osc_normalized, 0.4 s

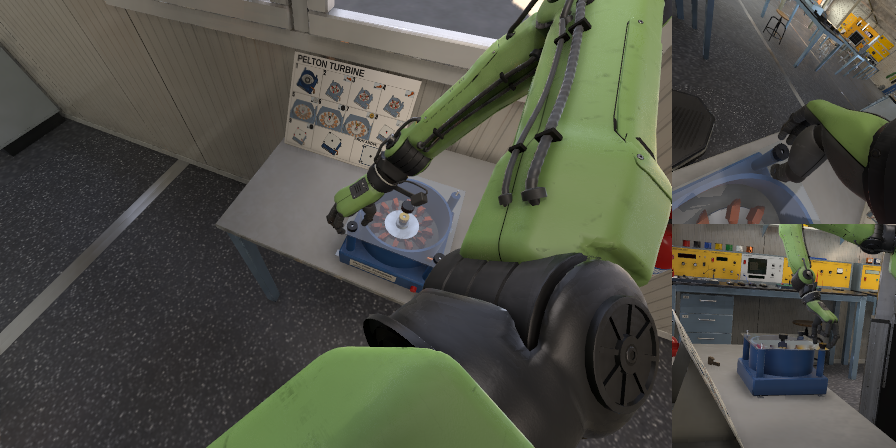R 372 -295 177, 2 -5 -100, 41 91 -4, 40, tips 15 19 124, 24 74 125, 6 75 125, -10 40 66. Base. Head -37 57. Camera 105 -42 749, 43 -33 -84, -61 -80 0

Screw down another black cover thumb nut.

[-0.001, 0.006, 0.000, -0.062, 0.001, 0.396, 0.16, 0.000, 0.000, 0.000, 0.000, 0.000, 0.000, 0.000, 0.000, 0.000, 0.000, 0.000, 0.000, 0.000, 0.000, 0.000, 0.000, 0.000]
